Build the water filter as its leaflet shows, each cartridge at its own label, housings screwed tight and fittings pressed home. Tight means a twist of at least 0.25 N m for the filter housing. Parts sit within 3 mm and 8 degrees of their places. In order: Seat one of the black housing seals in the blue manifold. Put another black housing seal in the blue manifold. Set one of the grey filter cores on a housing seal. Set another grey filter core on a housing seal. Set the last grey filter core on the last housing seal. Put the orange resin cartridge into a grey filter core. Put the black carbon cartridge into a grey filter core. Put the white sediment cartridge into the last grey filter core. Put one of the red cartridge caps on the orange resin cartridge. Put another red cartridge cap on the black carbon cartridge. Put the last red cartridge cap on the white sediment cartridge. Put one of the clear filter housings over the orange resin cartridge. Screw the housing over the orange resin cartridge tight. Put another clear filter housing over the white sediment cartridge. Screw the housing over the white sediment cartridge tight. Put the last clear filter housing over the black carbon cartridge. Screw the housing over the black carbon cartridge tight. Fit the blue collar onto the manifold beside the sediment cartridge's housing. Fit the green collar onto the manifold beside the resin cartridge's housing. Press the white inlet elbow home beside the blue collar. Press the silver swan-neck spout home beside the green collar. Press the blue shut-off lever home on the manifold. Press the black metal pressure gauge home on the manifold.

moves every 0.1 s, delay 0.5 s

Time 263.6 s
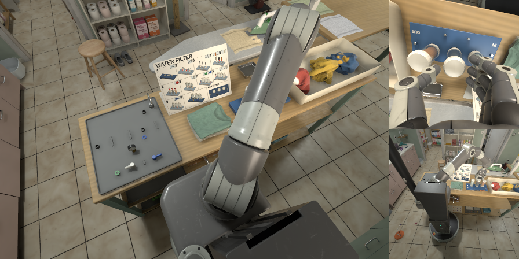C560 R598681429500600499415500447063t500456676i530542678m500542678r470542678e558566351 E474560

Rt500513497i500493499m500489499r500493499
Rt500513497i500494499m500488498r500494499
Rr500495499
Rt500514497i500497500m500487498r500497500
Ri500498500m500486498r500497500
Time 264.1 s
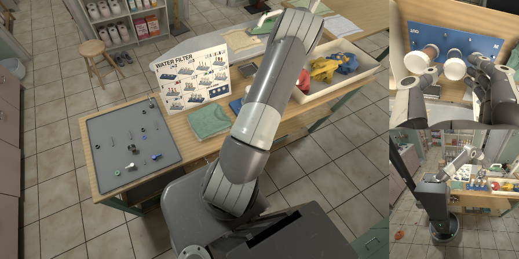C560 R598684429500600499415500447055t500461676i530537678m500540678r470537678e560568351 E474560

R499499499500502500500
R499499499500515500500i500499500
R499500499500530500500
R499500498500543500500
R498500498500551499500
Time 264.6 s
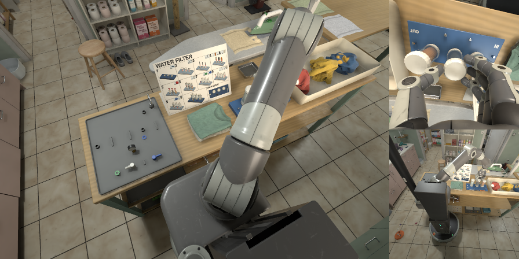C560 R598684429500600499415500447053t500464675i530529676m500540678r470529676e560568351 E474560

R498500499500554499500
R498500499500555500500t500512497
R498500499500556500500
R498500499500556500500m500486498r500501500
R498500500500555499500t500511498i500501500e480504508
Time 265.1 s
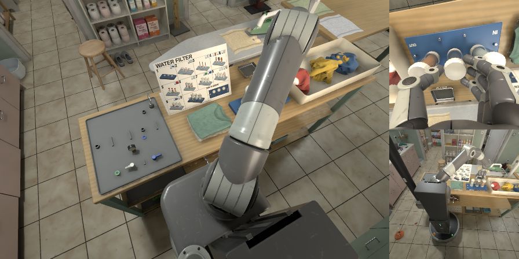C560 R598684429499600500401499485052t500464675i530528677m500540678r470528676e557568352 E474560

R498500500500554499500
R498500500500554500500
R499500500500555500500
R499500500499555500500
R499500501499555500500e482511510
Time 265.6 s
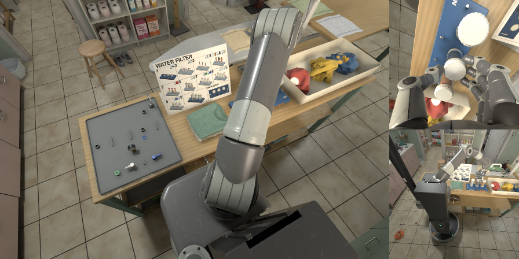C560 R598684428499600500439499579052t500464675i530528677m500540678r470528677e549568356 E474560

R500500501500555500500
R500500501500554500500
R500500500500554500500
R500500500500554500500t500510497e483515508
R500501500500555500500m500487497
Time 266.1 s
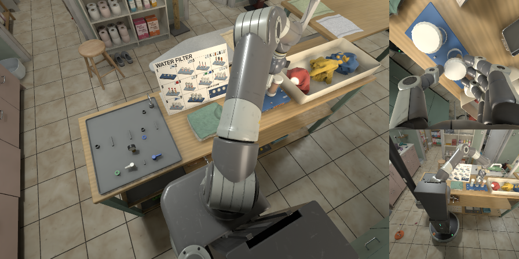C560 R597683428500600500538500592053t500465676i530529677m500540678r470529677e540571360 E474560

R501500500499555500500
R501500500500555500500t500510498m500487498
R501500499500555500500t500511498i500499500m500486498r500499500
R501500499500554500500t500513497i500498500m500485498r500498500
R501501499500554500500
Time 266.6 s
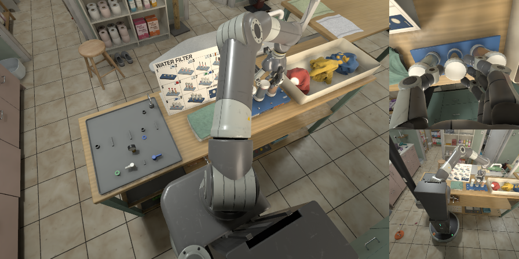C560 R597684429500600501599500513053t500464676i530529677m500540678r470529677e530578365 E474560

R501500499500555500500t500512497i500499500m500486498r500499500e490520506
R501501499500555500500
R500501498500554500500t500511497i500501500m500487497r500501500
R500501498500554501500
R500501498500553501500t500510498m500488498e495521504
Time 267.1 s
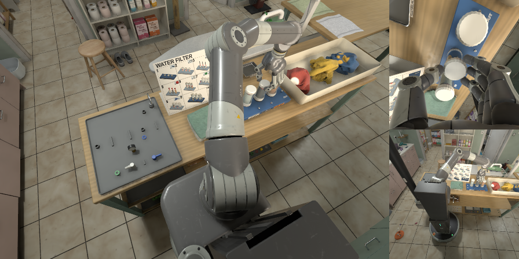C560 R597684429501600500560500420052t500464676i530528677m500540678r470528677e524587368 E474560

R500501498500552500500t500511498
R500501498500552500500t500512497m500487498
R500501498500548500500t500507499m500493499
R500501498500538500500t500501500m500499500
R499501499500525500500t500499500i500501500m500501500r500501500
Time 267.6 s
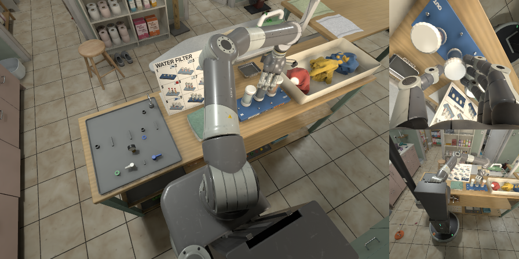C560 R598684429501600500470500405052t500463676i530528677m500539678r470528677e520598371 E474560

R499501499500512500500t500497500i500503500m500502500r500503500
Rt500496500i500505500m500504500r500505500
Rt500494500i500511501m500507500r500511501
Rt500494500i500510501m500504500r500510501
R500499500t500497500i500508501m500499500r500508501
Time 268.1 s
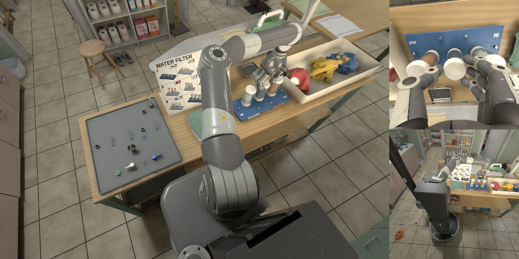C560 R598684429500600500403500475054t500463676i530528677m500540678r470528677e517607373 E474560

R500494500
R500486500i500502500r500502500e501496500
R500486500500489500500
R500492500500475500500i500501500r500501500
R500497500500461500500
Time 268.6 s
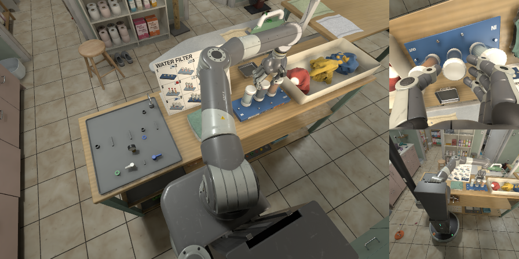C560 R598684429500600500401500486065t500457676i530538678m500546679r470537677e517608373 E474560

R500499501500451500500
R499499501500447500500
R499499501500446500500e506482497
R499500500500445500500
R499500500500445500500
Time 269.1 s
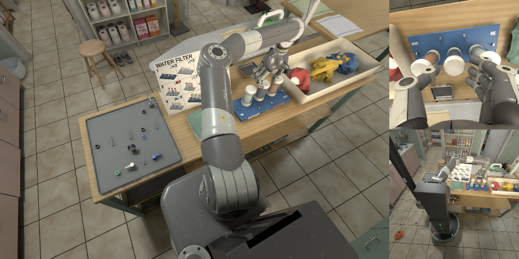C560 R598679429500600500404500474064t500456676i530541678m500543679r470541678e517604372 E474560

R499499500500446500500
R499499499500446500500
R499500499500445500500e508483494
R499500499500445500500
R499499499500446500500
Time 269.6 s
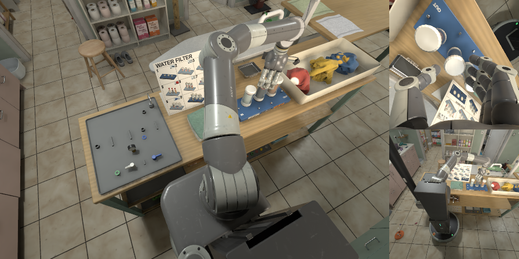C560 R598679429500600500477500403064t500456676i530542678m500543679r470541678e520594370 E474560

R500499499500446500500
R500499499500445500500
R499500499500446500500
R500500499500446500500e512488493
R501500499500446500500
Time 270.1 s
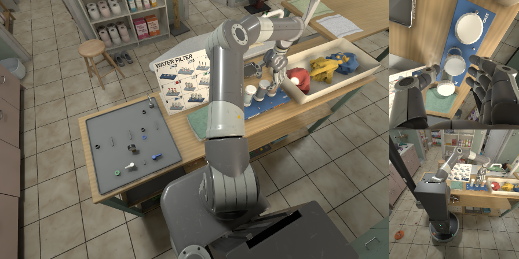C560 R597679429500600500566500425064t500456676i530542678m500543679r470542678e525583367 E474560

R501499499500446500500
R501499499500446500500
R500499499500445500500
R500500499500445500500
R501500500500446500500
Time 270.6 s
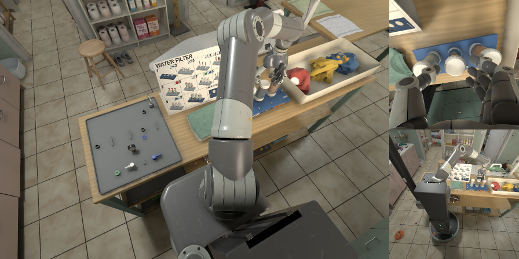C560 R597679429500600500595500530064t500456676i530542678m500543679r470542678e532574363 E474560

R501500500500446500500
R501500500500446500500e513497495
R501500500499446500500
R500500501499445500500
R501499501500445500500
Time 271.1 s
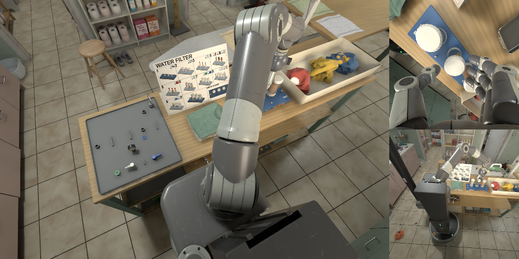C560 R597679428500600501520499598064t500456676i530542678m500543679r470542678e542568358 E474560

R501499500501446500500
R500500500500446500500
R500500501500446500500
R500501502500450500500
R500503501500460500500
